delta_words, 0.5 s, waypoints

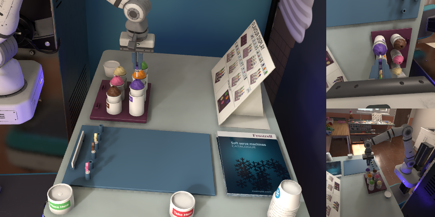R -53 636 1162, 1 98 18, -100 0 4, 7. Camera 853, 3 57 82, 100 -6 0

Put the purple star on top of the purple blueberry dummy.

R right 2 down 11 near 2 tipaway 0 close 7
